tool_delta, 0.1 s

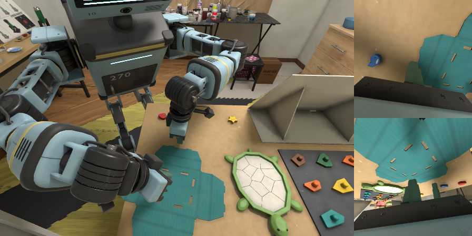R -21 419 199, 46 81 36, -74 12 67, 0. L 20 468 360, 1 100 0, -22 0 -98, 0. Base. Camera 1300, 1 70 71, 100 -2 0

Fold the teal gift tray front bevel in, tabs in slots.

R521493513507493517500 L500500500500500500501
